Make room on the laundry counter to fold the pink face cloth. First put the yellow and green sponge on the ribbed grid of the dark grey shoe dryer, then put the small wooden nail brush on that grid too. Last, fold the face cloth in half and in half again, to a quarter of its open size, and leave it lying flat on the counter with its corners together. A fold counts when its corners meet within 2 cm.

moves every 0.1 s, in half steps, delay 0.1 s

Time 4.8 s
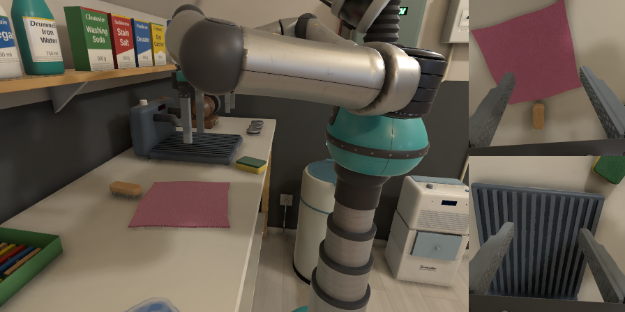C520 R495557513500600500480500402080e561483508 L476550403501600500480500402080e491505338

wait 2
R503500503500502500500
R510500509502504499500
R519500514502508499500
R525498518502510499500
R532500519502514499500e526498504
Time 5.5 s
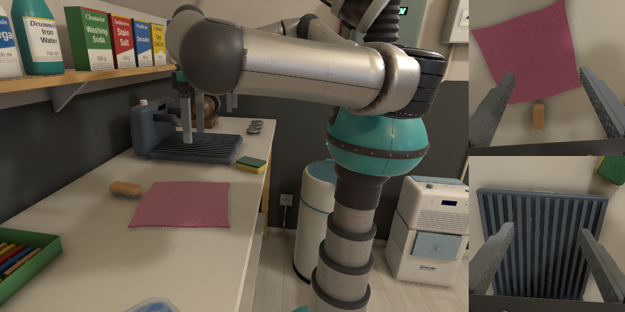C520 R499557516501600501475501403080e564483509 L476550403501600500480500402080e491505338

R537502521503516497500e529496503
R542504523503518497500e535502505
R549510523501520497500e541508509
R552514520501520497500e543512510
R554516514501522497500e545516509
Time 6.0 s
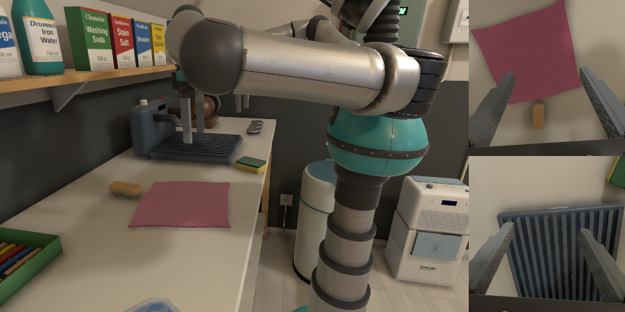C520 R510559522503600503459503409080e574485511 L476550403501600500480500402080e491505338

R553522508498522496500e544520507
R550528501497522497500e542526508
R547532493496522495500e541530509
R543536484494520496500e534536509
R537540476494518496500e532538508
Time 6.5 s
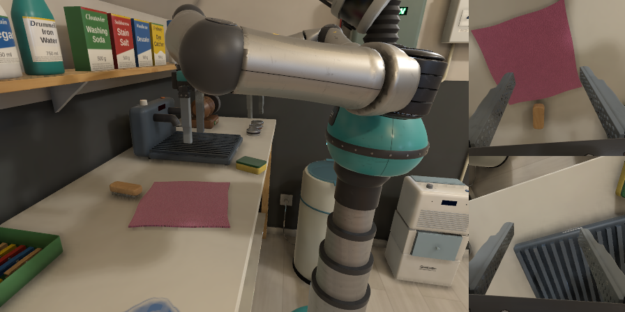C520 R523566521506600499442502419080e586492514 L476550403501600500480500402080e491505338

R529542466492514497500e527544508
R519542457492512497500e521548509
R511542450493510499500e512552508
R503540445493506499500e508552508
R497536441495504498500e497550508
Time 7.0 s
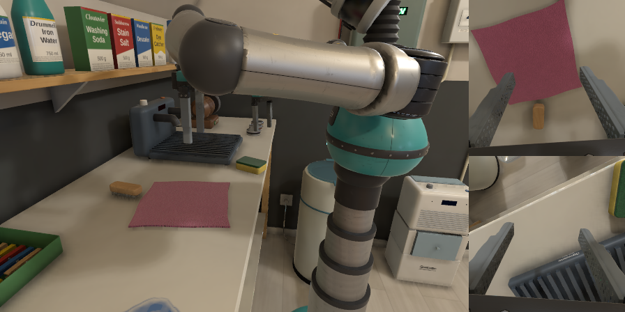C520 R528577509507599491433498425080e591505516 L476550403501600500480500402080e491505338

R491530438496502500500e490546508
R486524436496498502500e481542506
R483520438498496501500
R481516441501496502500
R480510443502494504500e469530504
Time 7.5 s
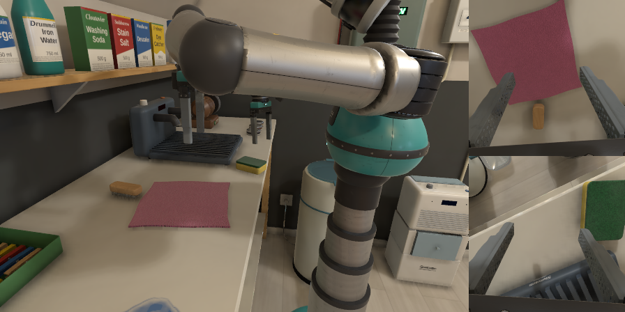C520 R525584493507599489434496425080e586516517 L476550403501600500480500402080e491505338

R481504445503492503500e466520501 Le502498499
R482500451503492503500e464512502
R484500457506492504500e466508501
R486498462506492504500e468504501
R486496467506494504500
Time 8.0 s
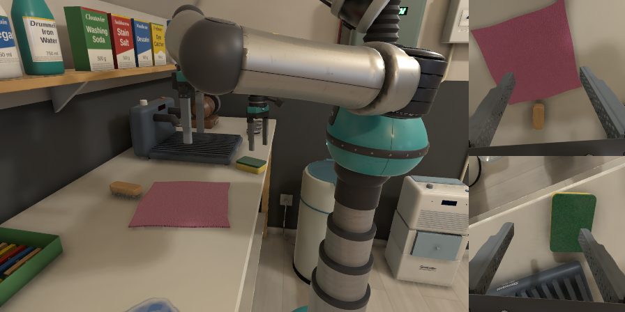C520 R520584480504600494440498420080e576520517 L476550403501600500480500402080e491505338

R488496472506494504500
R493496477506494504500e478502499
R493494483504496505500e481496497
R495496487503496503500e484494498
R496498491e492496501
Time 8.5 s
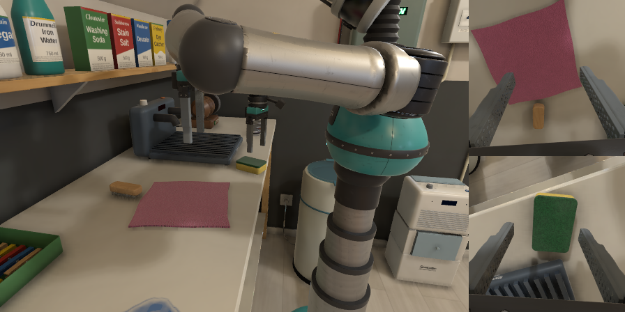C520 R518583474501600499444500417080e571520517 L476550403501600500480500402080e491505338

R498498494501498502500e496498500
hold
hold
hold
R490526502500502500500
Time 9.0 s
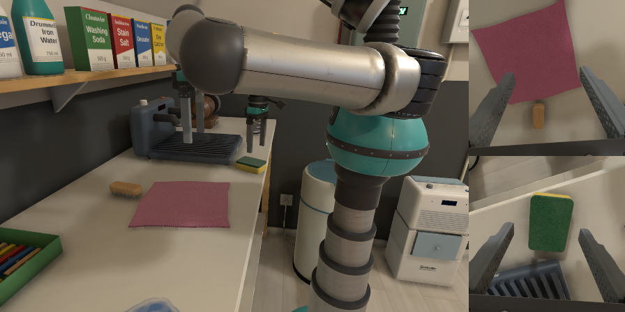C520 R518583473500600500445500417080e570520517 L476550403501600500480500402080e491505338

R480552504
R482562503501502497500
R488558503502500499495
R496550502500500500500
R500538500
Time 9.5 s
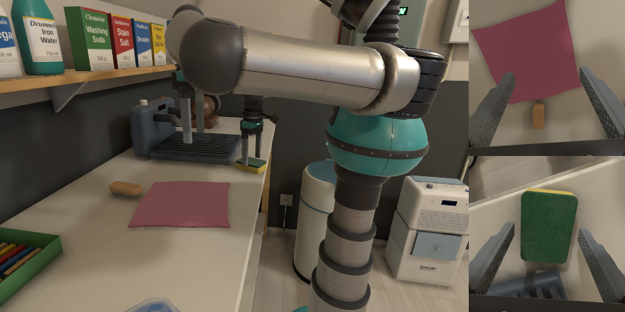C520 R514597474501600500444501417075e566525516 L476550403501600500480500402080e491505338

R500522500501500502495
hold
R500500500500500500495
hold
R500500500500500500495
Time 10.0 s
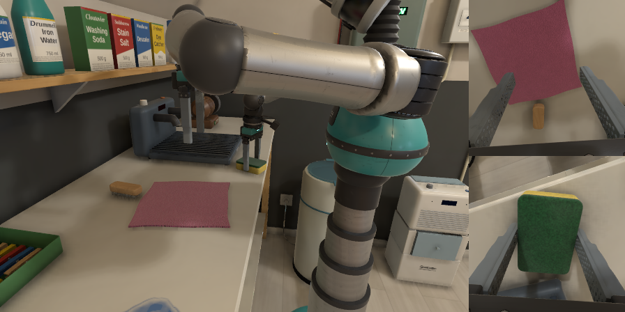C520 R515600474501600500444501417065e566526515 L476550403501600500480500402080e491505338

R500500500
R500500500500500500495
hold
R500500500500500500495
R502494499
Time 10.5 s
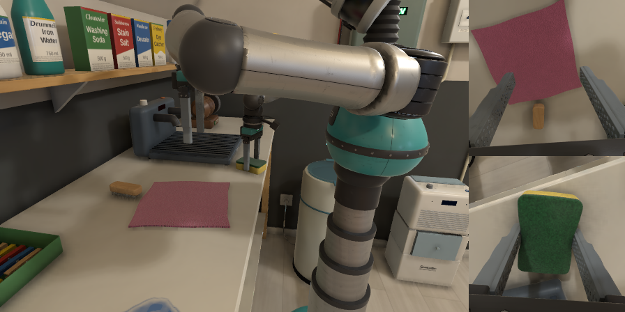C520 R515600474500600500444501417055e566526515 L476550403501600500480500402080e491505338

R509468496500500500495
R515440494
R520430491500500500495
R518436490
R511460495500500500495
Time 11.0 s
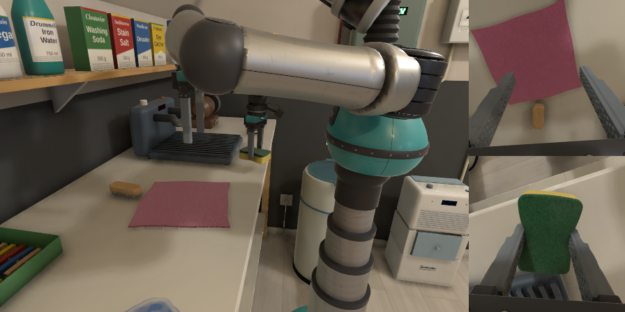C520 R518586472500600500444500417049e569521516 L476550403501600500480500402080e491505338

hold
R502500499499500498495
hold
R497500503500500500495
R480498530500498500500
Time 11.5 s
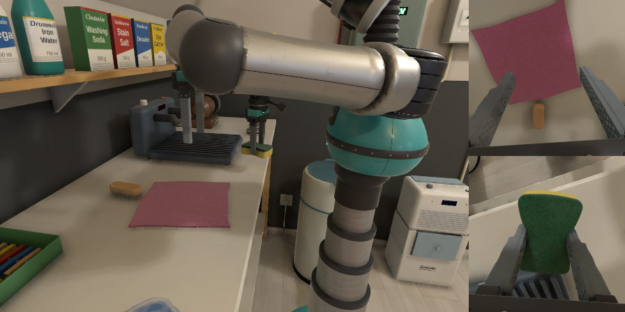C520 R519584472500600500444500417043e569521517 L476550403501600500480500402080e491505338

R462494559500496500500
R450492577500494500495
R447490585500492500500
R445490590500492500500
R445492590500492500500e480496498
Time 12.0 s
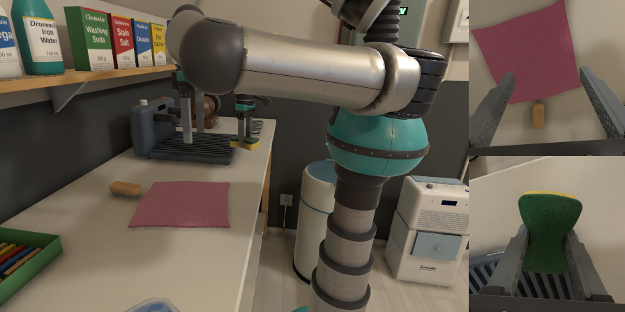C520 R506582492501600500449500414041e568520517 L476550403501600500480500402080e491505338

R443494591501492502495e472494496
R443494591501494502500
R443496591501494502500
R441496592503492501500
R441496592503492501495
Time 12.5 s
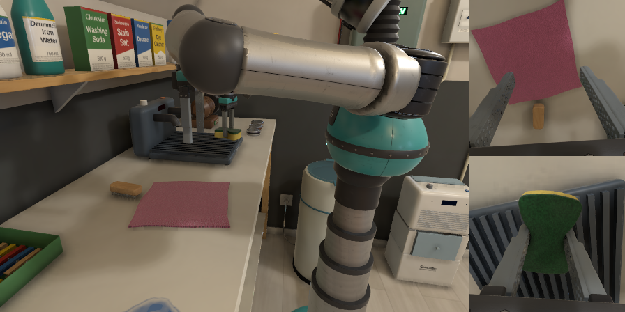C520 R490581517501600499455500411040e557520514 L476550403500600500480500402080e491505338

R444500589503492501500
R451514575503494501500
R462530555503496501500
R478540531503498501495
R492542512503498501540
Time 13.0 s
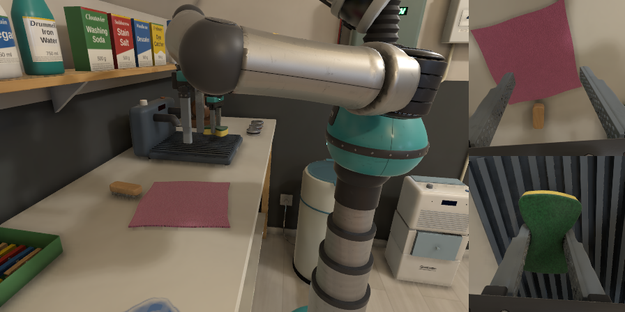C520 R479586533501600499459500409037e541522506 L475550403500600500480500402080e491505338

R499528503
R500510500
hold
hold
R500500500
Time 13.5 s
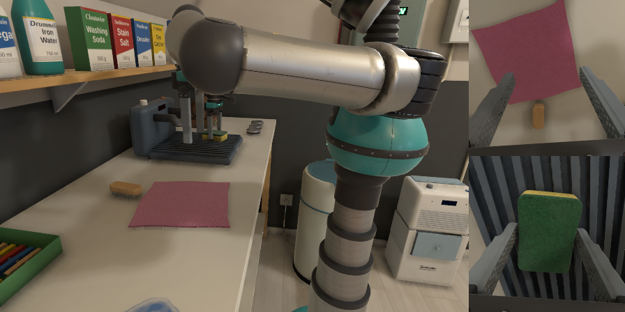C520 R479590534500600500459500409078e540524506 L476550403501600500480500402080e491505338

hold
hold
R499464498
R496432491
R483434459502500506500
R467460427502498510495e514486512
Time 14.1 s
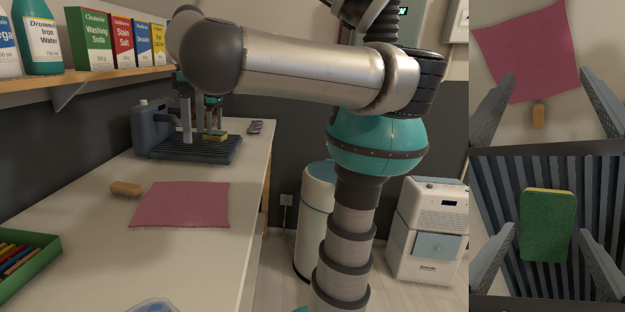C520 R478581532500600501459500409078e542520507 L476550403501600500480500402080e491505338

R458482409502498510500e508492503
R454496402503498512496
R453502398503498512500
R453502398503498512500
R451502399504498514500
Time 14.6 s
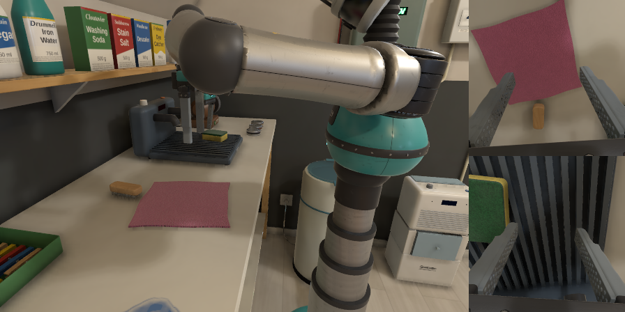C520 R467577507489599504461499408071e541521506 L476550403501600500480500402080e491505338

R452502401504498514497
R452502401503498512500
R454504400503498512500e459504470
R453504398504498514500e457502466
R452502401504496514500e455502460
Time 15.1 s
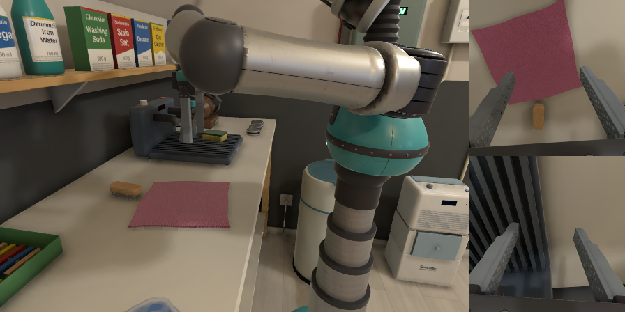C520 R455578479477597506463497407068e531522499 L476550403501600500480500402080e491505338

R452502401504496514500
R452504401504498514500
R454506400504498514500
R452504401503498512500
R452504401503498512500
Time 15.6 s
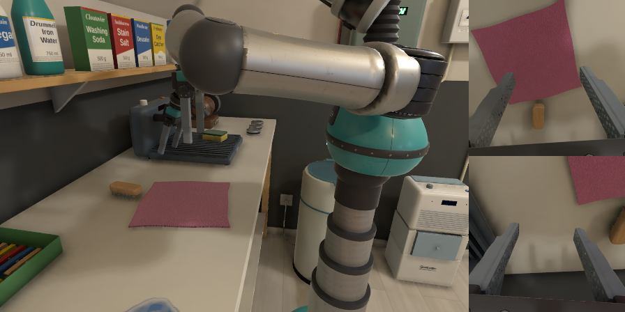C520 R442579452465593509465496406068e518525483 L476550403501600500480500402080e491505338

R454504400504498514500
R454510400504498514500e461500419
R457516408504498514500
R470530439
R487542473502498504500
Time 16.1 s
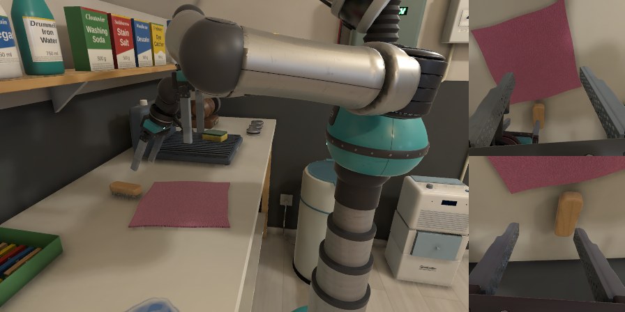C520 R431582426455589511468495406068e509527463 L476550402501600500480500402080e491505338

R496530495
hold
hold
R500500500
R496502500
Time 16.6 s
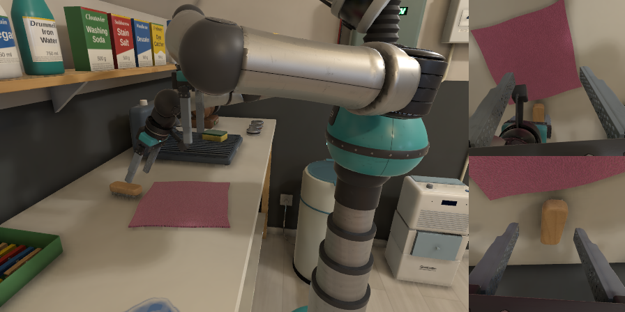C520 R430587424454588511468495405068e509529461 L476550402501600500480500402080e491505338

R480516498498500501500
R464530496
R462540497
R468542501500500500460
R477540503500500500460
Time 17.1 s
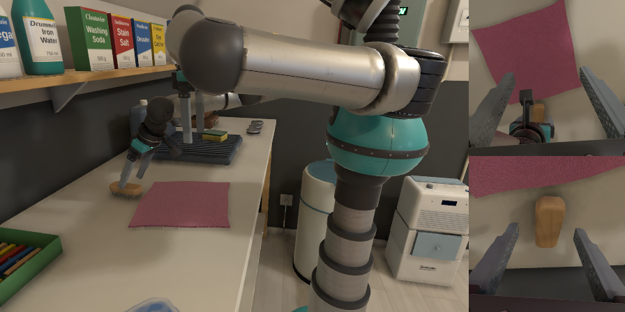C520 R423594424454588510468494405068e508532451 L476550403501600500480500402080e491505338

R484532504501500502460
R492518501
hold
R500500500
hold
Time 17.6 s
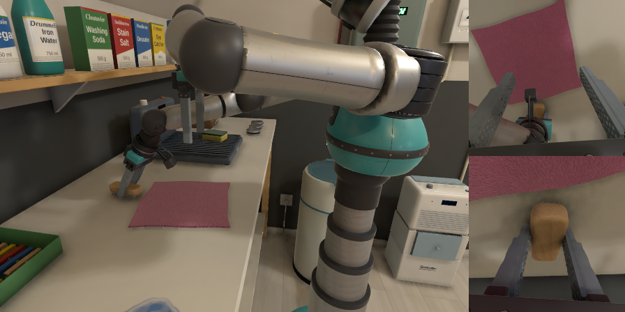C520 R421600424454588510468494405036e508533446 L476550403501600500480500402080e491505338

hold
R500494500
R509468501
R518440501
R521428504
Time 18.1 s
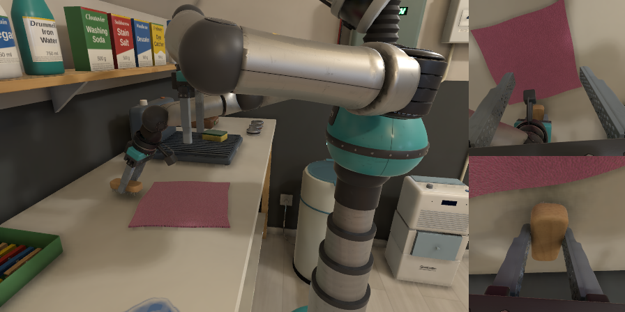C520 R422593424453588510468494405036e508531452 L475550403501600500480500402080e491505338

R520434502e499466539
R512458502
hold
hold
hold
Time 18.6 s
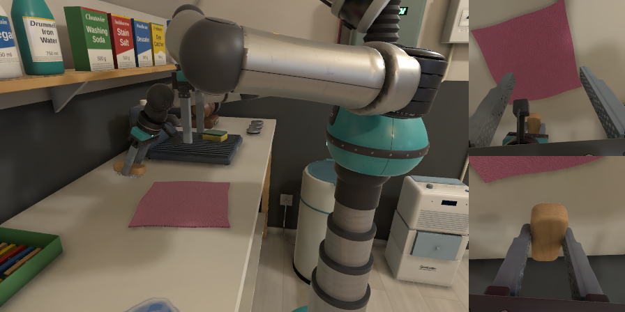C520 R425584425454588510468494405036e508527458 L476550403501600500480500402080e491505338

R518498527500490500500
R537496558500482500500
R549496581499476498500
R554494586499472498500
R554494588499472498500e565492609
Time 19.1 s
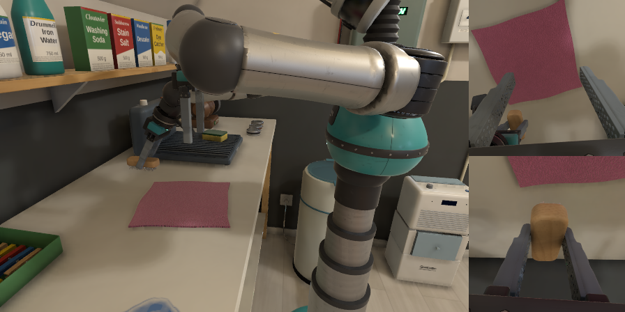C520 R434583440453588502484494401036e516528479 L476550402501600500480500402080e491505338

R557494589500472500500
R557494589500472500500
R556496587499472498500
R554496588499472498500
R554496588500472500500
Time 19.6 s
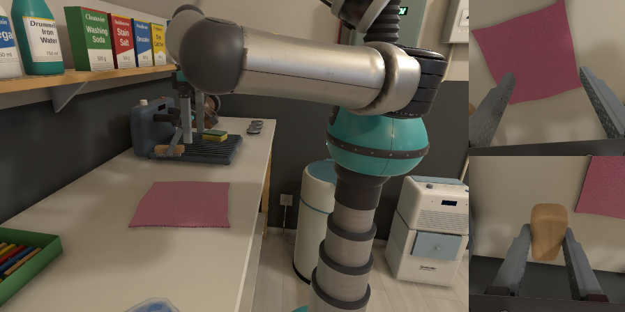C520 R448581464454588490510494401036e536526502 L476550403501600500480500402080e491505338

R556496587500472500500
R556498587500472500500
R554498588500470500500
R554500588500470500500
R556500587500472500500e552488520
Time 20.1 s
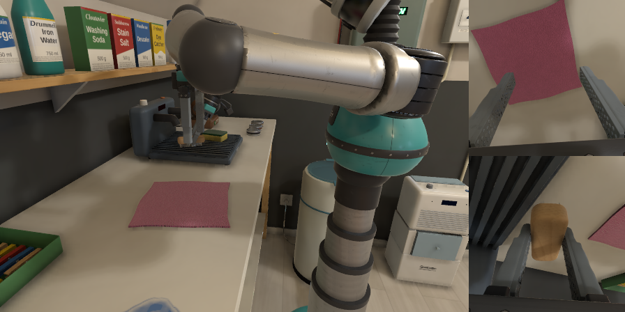C520 R463581488457588478536494407036e555524513 L476550403501600500480500402080e491505338

R555502585502472499500e543488514
R545514572502476499500e532494508
R533530553500482500500
R517542530
R505540511500496500529
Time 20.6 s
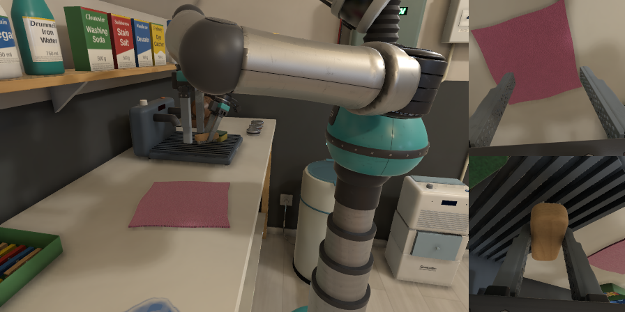C520 R473586505462588471552494415036e562524515 L476550403501600500480500402080e491505338

R500526500
hold
hold
hold
hold
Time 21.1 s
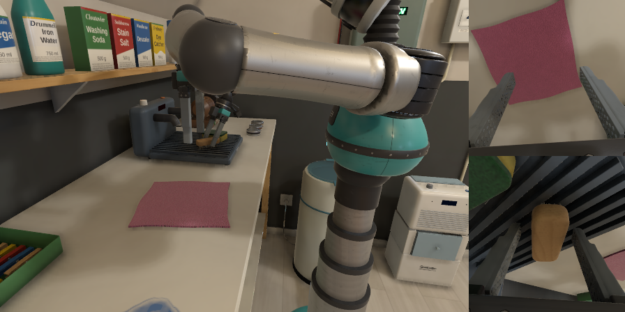C520 R473590505463588471552494415065e562525515 L476550403501600500480500402080e491505338

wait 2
R512474508 L507514497500482500492
R524452510502498499494 L515530494502462499483
R531452487508488499500 L522540491504450500500
R531470455514476496493 L524542490504446500484
R529488434516468496500 L524544490503444501500
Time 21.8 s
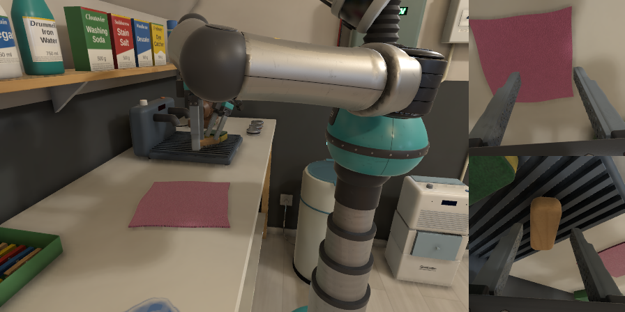C520 R478581504465589472557497418054e567521516 L479556401500600502509502400058e492509333

R526502422517466495494 L522544491502442499493
R523512416519464494500 L524544490504442498500
R522514413519462494496 L523544488504442500495
R523516415518462492500 L521544489504442500500
R521516415518464492500e459502491 L522542491504442498500
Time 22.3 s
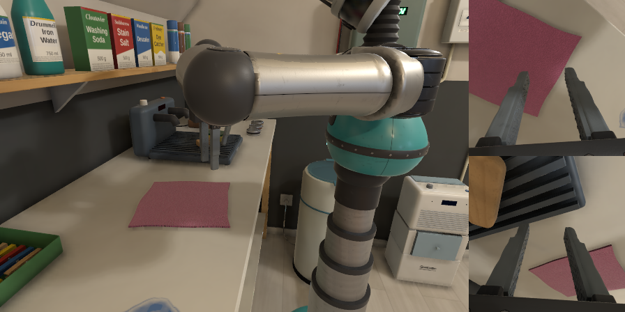C520 R485583482477595478581506442043e562522515 L485568398498600504558504419042e494515328

R519514416519464494500 L524544490504444498500
R521514415519462494500 L524544490503444501500
R521514415519462494500 L524544490503442501500
R520514418517464495497 L522542491504442500497
R519514421517466495500 L521542489504442500500e508516488
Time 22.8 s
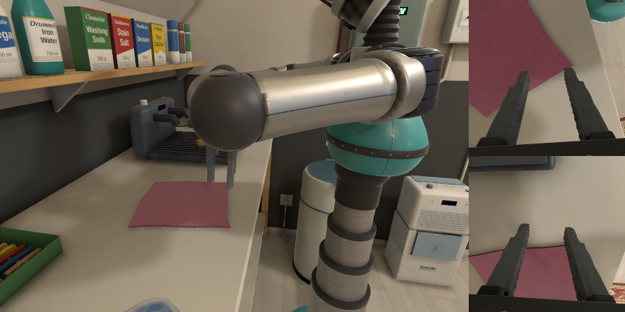C520 R491586460488599490596509474041e547524510 L491580396495600505591506460042e496522324

R518512425517468495500 L521542489502446499500e506518493
R513510438514472496500 L518534492502456499500
R511508454509480496500 L513524495502466499500
R507504475506488498500 L507512497503482501500
L504504498500494500500
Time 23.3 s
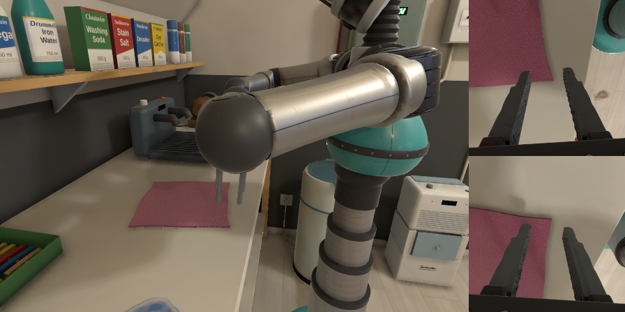C520 R495589443492600500600508499040e535527501 L496589394493600505600507500039e498526322

hold
L498500501
R499504498 L497504499
R494526485 L492526490
R487548475499502498500 L485548485501502502500
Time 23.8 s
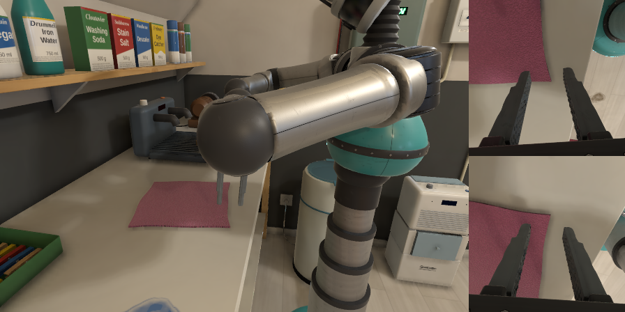C520 R495590442492600500600508501040e534528500 L496590394493600505600507500039e498527322

R489554479 L488554488
R494546492 L493546494
R498530501 L497530499
R497516499 L498514501
R499508498 L498508501
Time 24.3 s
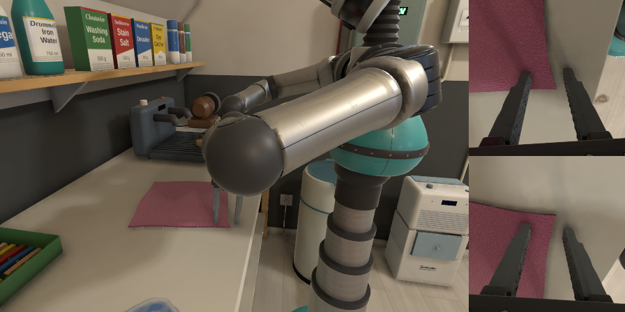C520 R493601439493600500600507500040e532533497 L493601391493600505600507500039e500531320

R500508500
R500510500
L500506500
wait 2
R498508501500500500491 L496506502500500500491
R494506500 L492506501
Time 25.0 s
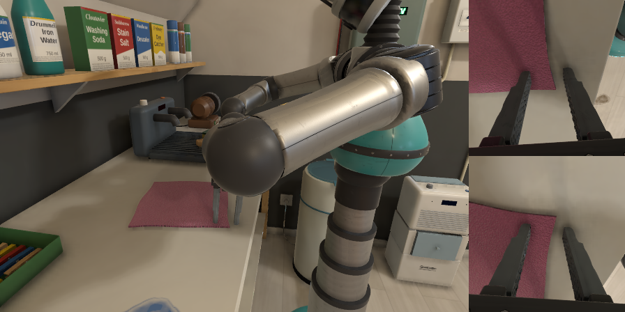C520 R493602439493600500600507500040e532533497 L494601391493600505600507500037e500531321

R487506501500500500481 L485504500501500502484
R483506501500500504500 L485504500500500504500
R484506503501500508471 L489504500500500506490
R486506502501500508500 L487504501500500506490
R486504502500500504490 L487506499500498504492
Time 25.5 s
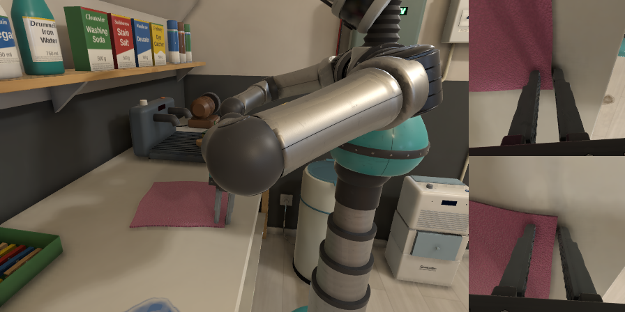C520 R490602439489599500599511500020e531533497 L491601392489599506599511499015e500531321

R486504502499500503490 L484504498499498503492
R488504503500500500491 L488504498500500500494
R492504501500500500492 L491504499500500500494
R498504501500500500494 L496506500500500500495
R498506501500500500495 L497506499500500500495
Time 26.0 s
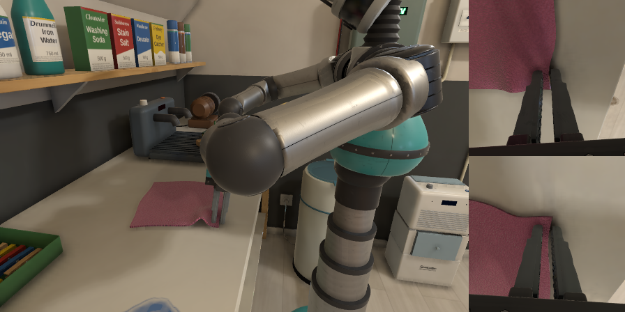C520 R488601439487599499599513500009e531533496 L488601392487599506599513500008e500531321

R498506501
hold
hold
R487478501500500500497 L487476499498498494500
R475446502 L473446498498498490500
R460428502501502497497 L459430500498500486500
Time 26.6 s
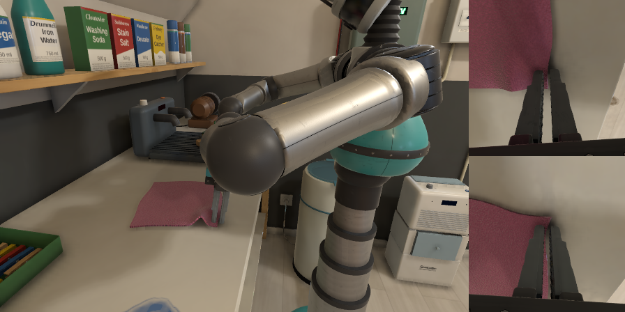C520 R487598439487599500599513500003e530531496 L487597392489599506599511500003e499528320

R452424500 L450426499498500486497
R444428500 L442428501498500486500
R435438501 L435436501499500483500
R425454501499498498500 L426452501499500481500
R420472501 L419474499499500481500
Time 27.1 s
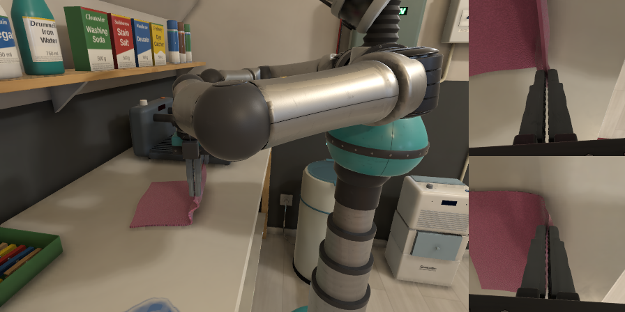C520 R472580439489599500599511500003e522523489 L472579391504600505600496500002e495520326

R422500500 L419502499499500481500
R429522502 L428524498497498484500
R442534503 L443534498499498487500
R455532502 L456532499499500492500
R477520501 L475520497498500496500
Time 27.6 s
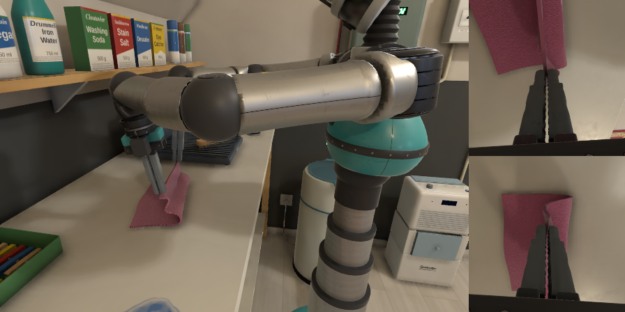C520 R454583439490599500599510500003e514524477 L454581392520598505598480500002e490522342

hold
L499502498
hold
hold
hold
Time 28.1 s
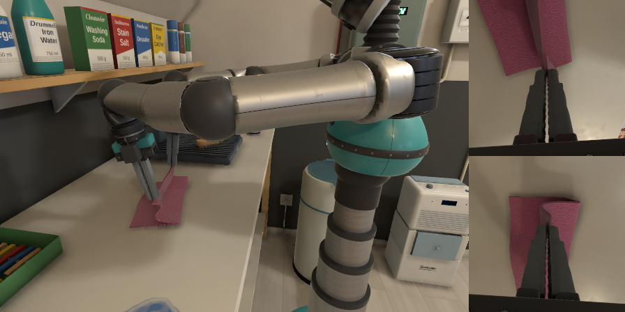C520 R452584439489599500599511500003e514524477 L452583391521598504598479501002e490522343

hold
R481512497 L490512496
R464524491501502497500 L478526494
R456530488 L471532493
R457528490 L471530493
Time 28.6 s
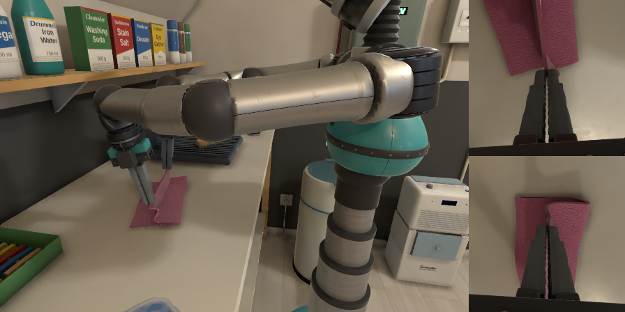C520 R446589437491600500600509499003e511525469 L448588390521598505598479501002e490524347

R462526492 L474528496
R466522492501500502513 L477524497502500499513
R474514496 L481514497
R484504498499500503521 L487504499501500502522
R484494498499500507500 L483494501499500509500
